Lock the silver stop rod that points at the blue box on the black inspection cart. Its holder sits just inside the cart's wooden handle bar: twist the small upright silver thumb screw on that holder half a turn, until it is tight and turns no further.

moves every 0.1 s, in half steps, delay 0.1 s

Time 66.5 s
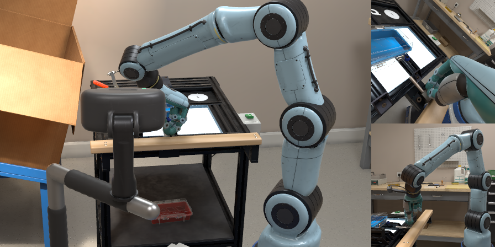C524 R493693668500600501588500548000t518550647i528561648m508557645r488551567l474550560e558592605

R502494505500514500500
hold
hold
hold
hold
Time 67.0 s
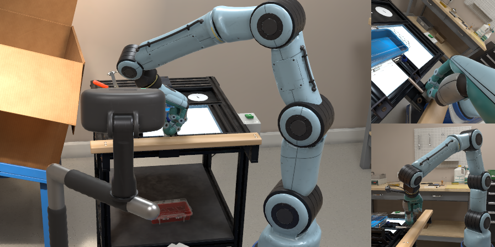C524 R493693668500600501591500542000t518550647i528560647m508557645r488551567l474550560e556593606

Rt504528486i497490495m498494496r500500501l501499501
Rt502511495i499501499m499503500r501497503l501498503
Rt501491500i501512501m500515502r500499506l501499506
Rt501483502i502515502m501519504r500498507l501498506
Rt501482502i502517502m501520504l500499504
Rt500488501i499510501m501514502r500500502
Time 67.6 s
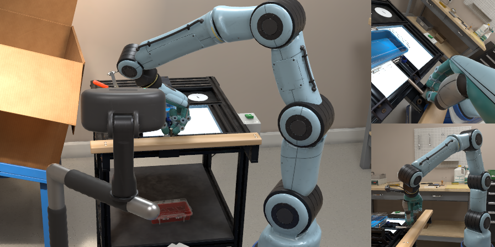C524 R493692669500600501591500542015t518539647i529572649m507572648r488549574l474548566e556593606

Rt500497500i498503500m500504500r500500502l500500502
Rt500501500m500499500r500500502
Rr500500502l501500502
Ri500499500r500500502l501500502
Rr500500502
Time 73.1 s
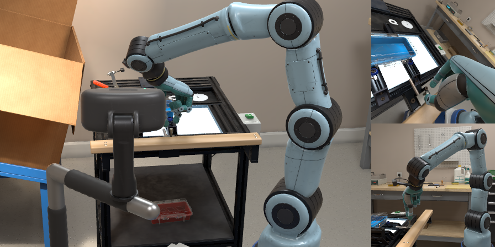C524 R493685669500600500574500567008t518537648i519573649m507552588r488548578l474546571e566591601

R500500500502486501500t500503499i500497499m501500500r500499500
R500500500502486501500t501508498i501493498m500500497r500500497l500500498
R500500500502484501500t499498501i499504501m500500501r500500501l500500501
R500502500500484500500t499496502m500500501r500500501l500500501
R503506499500484500500
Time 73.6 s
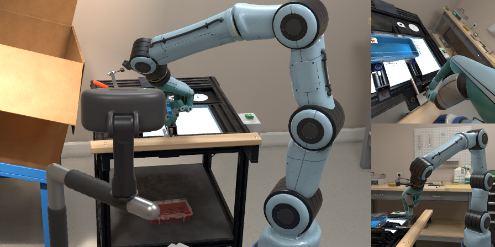C524 R493685669500600501567499574000t518542647i519568648m507552587r488548577l475546570e568591599

R503508499500486500500
R503510499499486502500t500499500
R502510501500488500500
R500510500500490500500
R500512500500492500500
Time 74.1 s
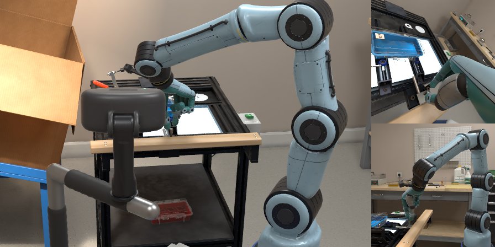C524 R494687669500600501559499580007t518538648i518573649m508552588r488548578l475546571e571591598

R500512500
R500512500
R500512500
R500512500
R500512500
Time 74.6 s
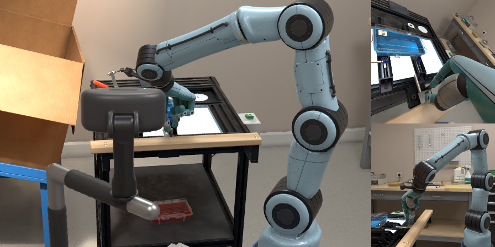C524 R494690669500600501557500582007t518538648i518573649m508552588r488548578l475546571e571591598

R499512497
R501512498
R501510498
R500508500
hold
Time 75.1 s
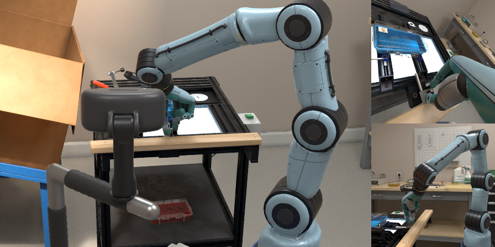C524 R494692669500600501557500582007t518538648i518573649m508552588r488548578l475546571e570591598

hold
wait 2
Rt500504500i500496500
R502498501t500506500i501494500
Ri501494500
Rt500505500i501494500
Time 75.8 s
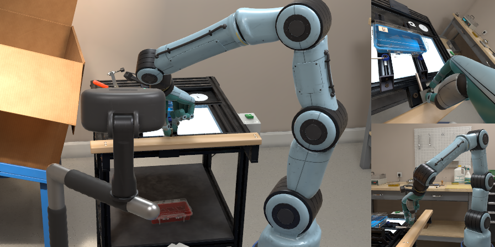C524 R494692669500600501557500582002t518541648i519570650m508552588r488548578l475546571e570591598

R500500500t500501499i500498499
Rt501514495i502485494m500500498r500500499l500500499
Rt503527488i505473487m500500496r500500496l501500497
Rt504536483i507465482
Rm500500496r500500496l501501497
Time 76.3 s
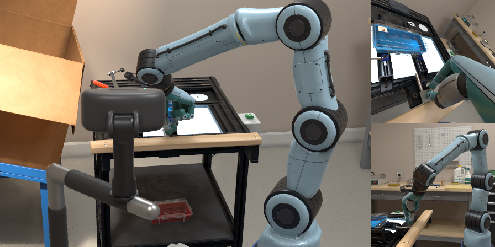C524 R494692669500600501557500582000t518544647i519566649m508552586r488548577l475546570e570591598

Rt504534484m500500496r500500497l501501497
Rm500500496r500500497l501501497
Rm500500496r500501497l500501497
Rm500500496r500501497l500500497
hold
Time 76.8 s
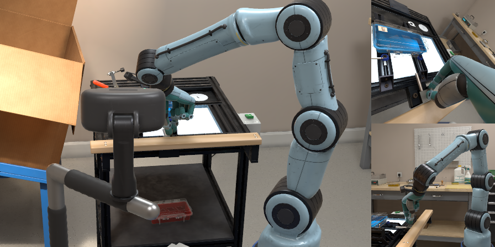C524 R494692669500600501557499582000t518545647i519566649m508552580r488548572l475548565e570591598

Rm500500497r500501497l500501497
hold
Rm500501497r499501498
hold
Rr499502499l500501499
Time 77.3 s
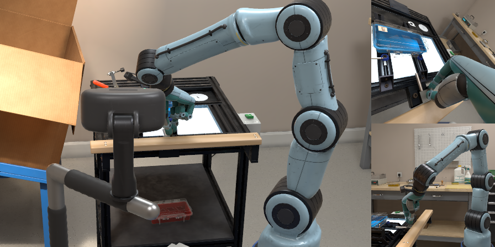C524 R494692669500600501557499582000t518545647i519566649m508553575r488549568l474549561e570591598

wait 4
R500496500
hold
hold
R500496500500502500500
R500496500500506500500
R500496500500512500500
R500496500500518500500
R500496500500520500500
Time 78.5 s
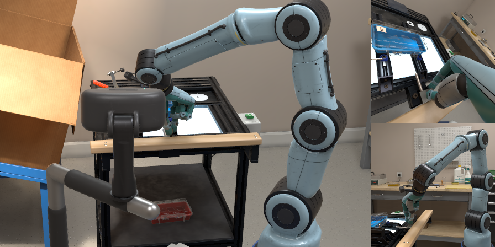C524 R494692669500600501559499580000t518545647i519566649m508553575r488551567l474550560e569591599

R500496500500522500500
R500496500500522500500
R500496500500522500500
R501496498500518500500
R501496498500514500500t507534484
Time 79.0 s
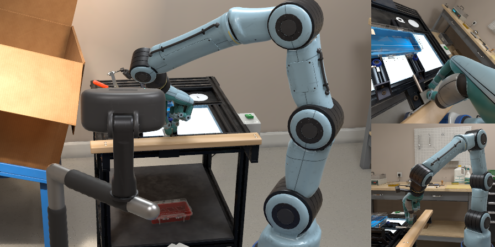C524 R494692669500600501570499571000t516545647i520566649m508553575r488551567l474550560e565592601

hold
hold
hold
R500496500500502500500
hold
hold
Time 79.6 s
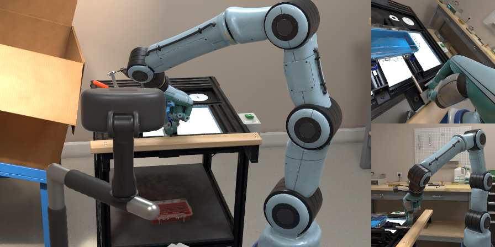C524 R494692669500600501575499566000t516545647i520566649m508553575r488551567l474550560e564592601

R501496498499504502500
R501496498497508501500t509534484i506467483
R501496498498512499500
R501496498500516500500
R501496498500518500500
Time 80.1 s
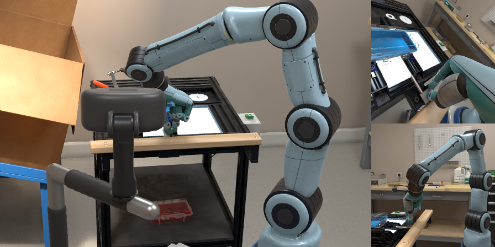C524 R494692669500600501578500563000t516545647i520566649m508553575r488551567l474550560e563592602

R501496498500520500500
R501496498500518500500
R501498498500516500500
hold
Rt510534484
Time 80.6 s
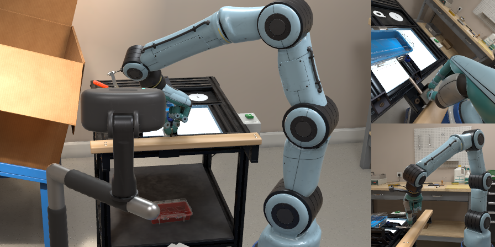C524 R494692669500600501585499553000t516545647i520566649m508553575r488551567l474550560e560592603

hold
hold
R500496500498504499500
R500496500498508499500t511534484
R500496500500512500500
R501496498500516500500
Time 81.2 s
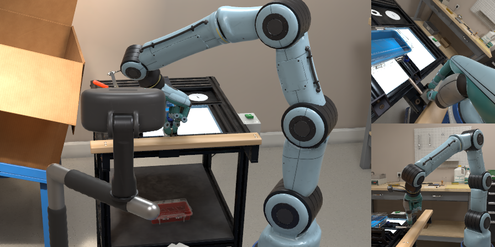C524 R494692669500600501586499550000t516545647i520566649m508553575r488551567l474550560e559592604

R501496498500520500500
R500496500500520500500t512535483i506468483
R500496500500518500500
R501496498500514500500
R501496498499510502500
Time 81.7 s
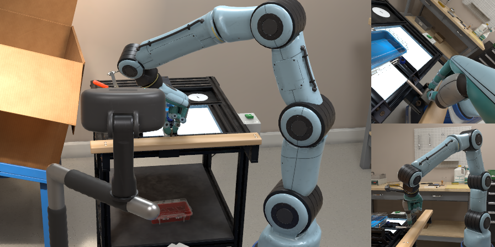C524 R494692669501600501592499539000t515545647i520565649m508553575r488551567l474550560e556593606

hold
hold
hold
R501496498500514500500t514535483
R501498498500528500500
R501498498498538499500
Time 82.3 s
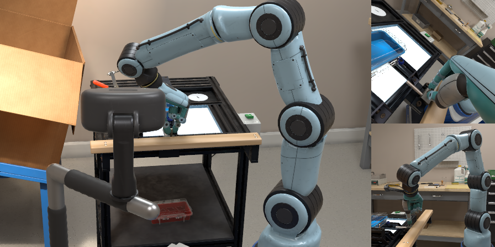C524 R494692669500600501593500535000t515545647i520565649m508553575r488551567l474550560e556593606

R500498500498540499500
R500498500498532499500
hold
hold
hold
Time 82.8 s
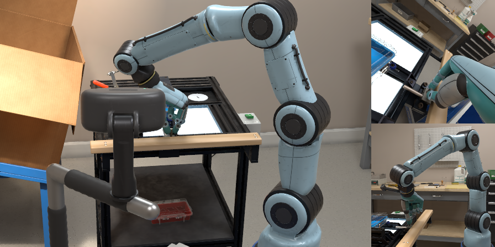C524 R494692669500600501599499514000t516545647i519565649m508553574r488551567l474550560e552594609

hold
R499498502500508500500t515535483i507469484
R499498504500518500500
R499500504500536500500
R498500506500550500500
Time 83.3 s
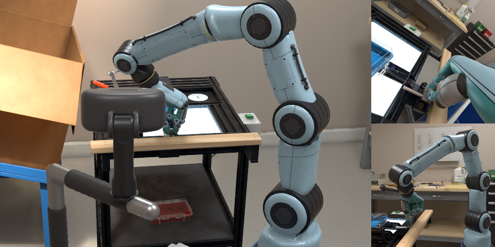C524 R494692669501600500600499509000t516545647i519565649m508553574r488551567l474550560e551594610

R499500504500562500500
R499500504500564500500
R499498504500548500500
R500498506500528500500
hold
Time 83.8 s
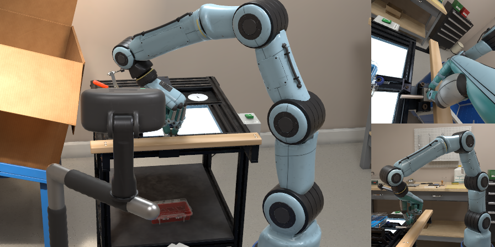C524 R494692668501600500596499473000t516546647i519565649m508553574r488551567l474550560e547596615

hold
hold
hold
Rt508518493i503484493
Rt499500500i500499500
Rt500499500i500501500
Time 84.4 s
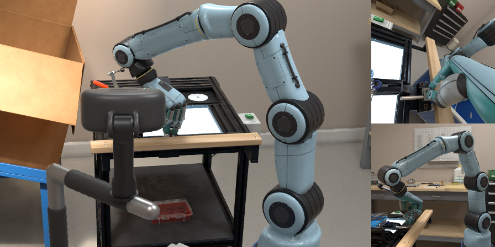C524 R494692668501600500595499468000t516546647i519565649m508553574r488551567l474550560e546596616

hold
Rt502500499i500500499
Ri500500499
Rt502496500i499504500m500500501r500500501l500500501
Rt503495501i499506500m500500502r500500504l500499502
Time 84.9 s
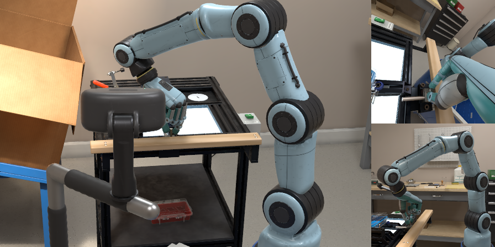C524 R494692669501600500595499468000t515543647i519568649m508553574r488551567l474550560e547596616

Rt503494501m500499509r500499505l501498506
Rt502497501i500502500m500499506l502496505
Rt500499500m500497506r500497505l501498506
Rm499498505r500498505l500500504
Rr500498504l500501504
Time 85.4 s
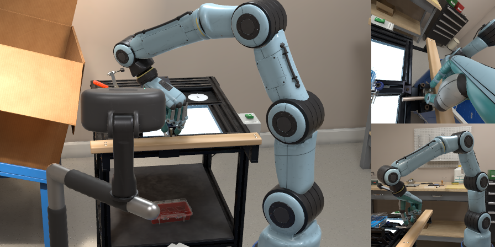C524 R494692669501600500595499468008t518537648i518574649m508552582r488549573l475546566e547596616

Rr500500502l501500502
Rm500501502r500500502l501500502
hold
R500500500500498500500
R500500500500494500500m500501502
R499500502500486500500
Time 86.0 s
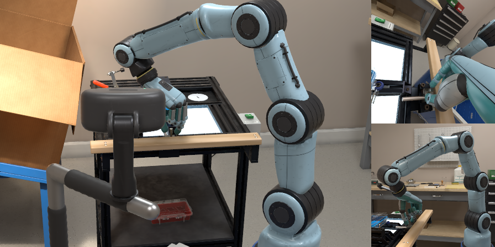C524 R494692669501600500595499469007t518537648i519574649m508551587r488548578l475547571e546596616

R499500502500478500500m500501501
R500500500500470500500
R501498498500462500500
R501498498500456500500
R500498500502454501500e517484477
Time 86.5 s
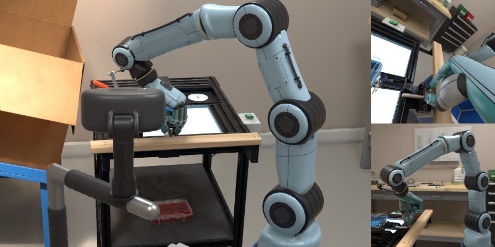C524 R494692669501600500599499486007t518537648i519574649m508552588r488548578l475547571e547596614

R500498500502452501500
R500498500502452501500
R501498498500452500500
R500496500500452500500
R500498500500452500500
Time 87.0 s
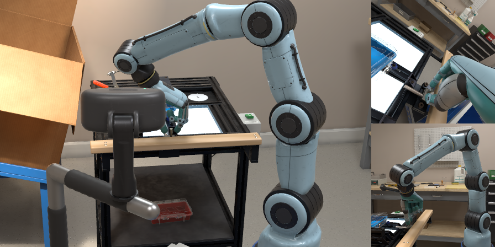C524 R494692669500600500598500519007t518537648i519574649m508552588r488548578l475547571e551593610

R500498500500452500500
R501498498502452501500
R500498500502452501500
R500498500502452501500
R500498500500452500500
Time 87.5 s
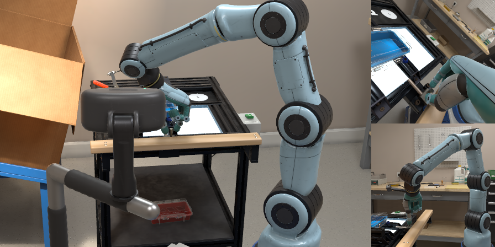C524 R494692669500600500586500550007t518537648i519574649m508552588r488548578l475547571e558592605

R501498498500452500500
R501498498502452501500
R501498498502452501500
R501498498502452501500
R501498498500454500500
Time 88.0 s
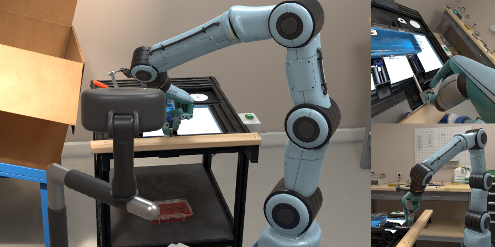C524 R494691669500600501565500576007t518537648i519574649m508552588r488548578l475547571e566591600

R500498500500460500500
R500498500500466500500
R500498500502474501500
R500498500501482503500
hold
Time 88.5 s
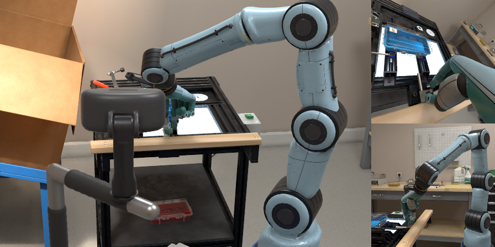C524 R494691669500600501544499590007t518537648i519573649m508552588r488548578l475547571e573590597

R500500500
hold
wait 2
R500502500
Rt500504500i500496500
R500504500
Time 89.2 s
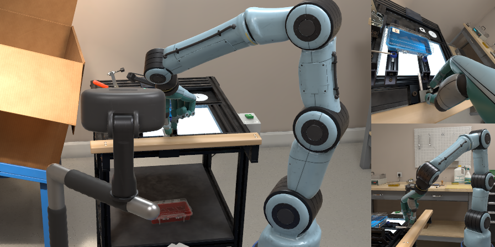C524 R494691669499600501542500591007t518537648i519573649m508552588r488548578l475547571e575590596

Ri500496500
Rt500503500i500496500
Rt500503500i500496500
Ri501495500
Rt500505499i501494498
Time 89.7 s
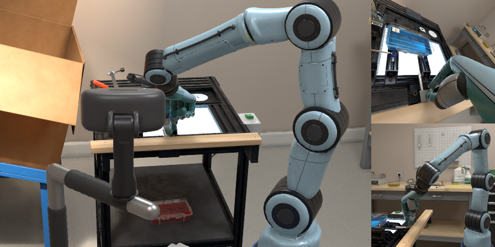C524 R494692669499600501542500591000t518542648i519568650m508552588r488548578l475547571e575590596

Rt502518493i504481492m500500497r500500497l500500497
Rt504531486i506469484m500500496
Rt504534484i506467482r500500496l501500497
Rt504531486i505469484m500500496r500500497l501501497
Rt503523491i504476490m500500496r500500497l501501497
Rt502515495i502484494m500500496r500501497l501501497
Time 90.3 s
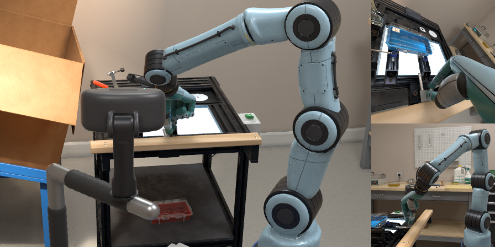C524 R494692669499600501542499591000t518544647i520566649m508552584r488548574l475547567e575590596

Rt503518494i504482493m500500496r500501497l500501497
R502498501500506500500t502514495i503484494m500500496r500501497
R502500501500512500500r500501497l500500497
R501500503500516500500t502515495m500500497r500501497l500501497
R501500503500518500500i502485494m500501497
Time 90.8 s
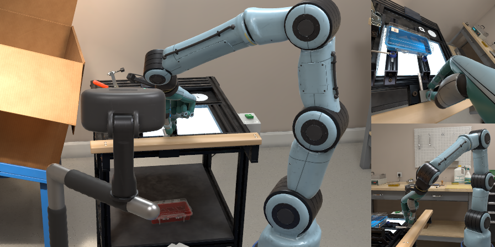C524 R494692669499600501544499590000t518543647i520566649m508552578r488549569l474549563e574590596

R501500503498518499500r499501498
R502500505498518499500
R502500505500518500500t503520493i502483493m500501499r499502499
R502500505501520498500t505524491i503480491
R502500505501520498500t506528488i504477489
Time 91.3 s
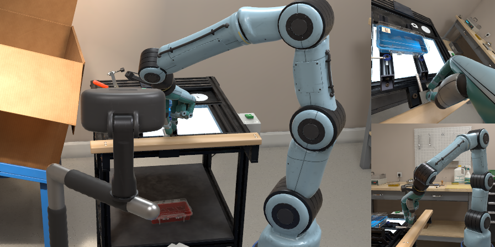C524 R494692669499600500555500584000t517542648i520565649m508553575r488550567l474550561e571590598

R502500505501520498500t506532486i504474487
R504498506500520500500t507535484i504472486
R505498504500518500500t508538483i506471485
R505498504500514500500t508538482
Rt509537482
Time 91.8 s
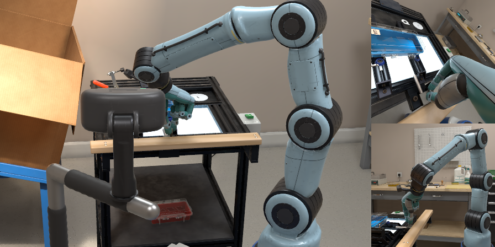C524 R494692670499600501565500576000t516542648i520563648m508554574r488551567l474550561e567591600

hold
hold
R505498504500506500500
R505498504500510500500t509537483i505473486
R507500505500514500500
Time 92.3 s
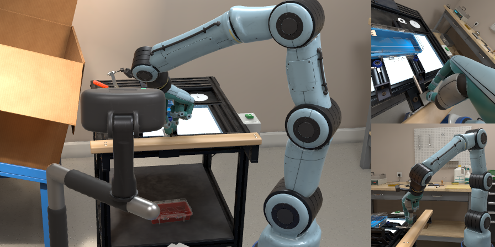C524 R494692670499600501568500573000t516541647i520562648m508554574r488551567l474550561e566591600

R507500505501516498500
R507500505501518498500
R507500505501518498500t511538483i505474486
R508502503500518500500
R509502503500518500500
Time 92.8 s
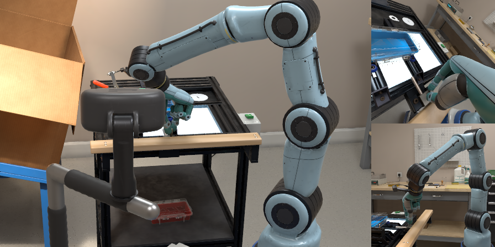C524 R494692670500600501575500566000t515541648i521561648m508554574r488551567l474550561e564591602

R510502502500520500500i505475487
R510502502501518498500
R510502502501514498500t513539482i505476487
hold
R508502503
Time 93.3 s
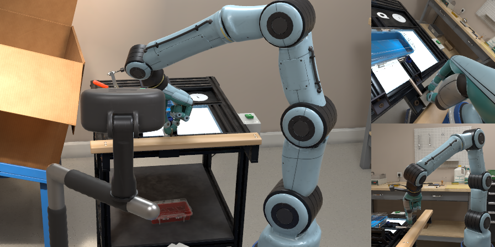C524 R494692670499600501583500556000t515540648i521561647m508554574r488551567l474550561e561591603

Rt514540482i504477488
hold
hold
R508502501499514497500
R511502500499528497500
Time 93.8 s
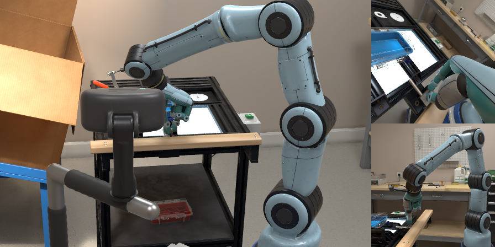C524 R494692670499600501584500555000t517540648i521560647m508554574r488551567l474550561e561591603

R511500498499538497500t508541480i503479489
R507498494500540500500t494524488i505472485
R503500497500530500500
Rt485487507i498509503m500498514r501497512l501497510
Rt485491506
